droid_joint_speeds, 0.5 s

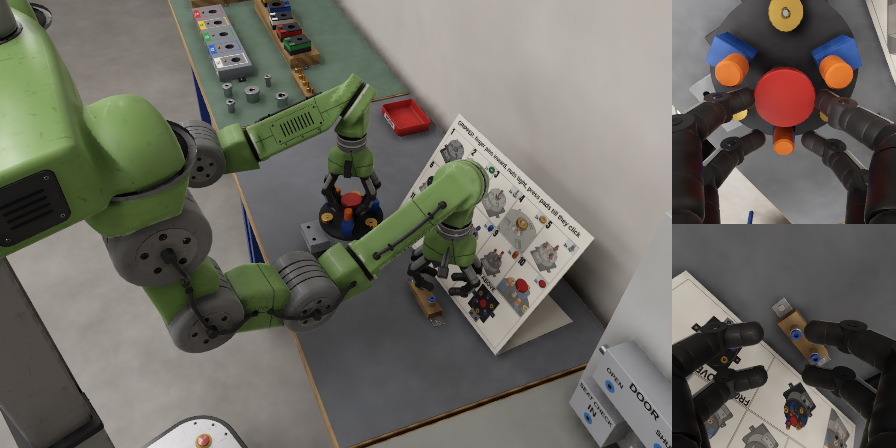R joints 10 9 44 60 119 150 -16, 554 -283 126, 0 0 -100, -56 83 0, 26, tips 19 -21 131, 18 21 131, -18 21 131, -18 -21 131. L joints -21 20 48 39 131 137 -81, 567 -4 136, -4 -3 -100, 63 -77 0, 42, tips 19 29 147, 18 -29 147, -18 -23 146, -18 23 146. Torso joints 801. Base. Camera -75 -721 1012, 46 55 -70, 76 -65 -1

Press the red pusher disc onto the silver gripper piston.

[0.00, 0.00, 0.00, 0.00, 0.00, 0.00, 0.00, 0.79, 0.000, 0.000, 0.000, 0.000, 0.000, 0.000, 0.000, 0.000, 0.000, 0.000, 0.000, 0.000, 0.00, 0.00, -0.02, 0.01, 0.02, -0.03, 0.02, 0.80, 0.000, -0.014, -0.003, 0.000, 0.019, -0.007, 0.000, 0.018, -0.005, 0.000, -0.018, -0.005, 0.000, 0.000, 0.000, 0.000]
